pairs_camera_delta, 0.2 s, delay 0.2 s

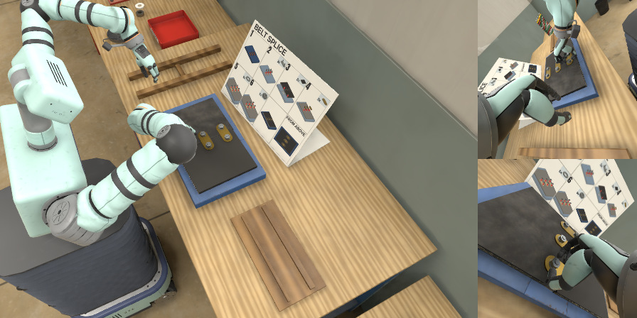R -185 -56 1225, 2 55 83, 95 -28 17, 15, tips 14 20 91, 14 59 92, 5 37 62. L -303 -280 1251, 0 56 83, -78 -51 35, 17, tips 13 -19 104, 13 -60 105, 5 -37 62. Base. Camera 1887, 0 -55 -83

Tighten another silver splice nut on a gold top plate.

R: position x=+4 y=+1 z=-14 rotation rx=-0.1 ry=-3.7 rz=-6.3 grip=+1 thumb thumb_x=+0 thumb_y=+0 thumb_z=+0 index index_x=+1 index_y=+0 index_z=+0 middle middle_x=+0 middle_y=+0 middle_z=+0 | L: position x=+0 y=+0 z=+0 grip=-1 thumb thumb_x=+0 thumb_y=+0 thumb_z=+0 index index_x=+0 index_y=+0 index_z=+0 middle middle_x=+0 middle_y=+0 middle_z=-1
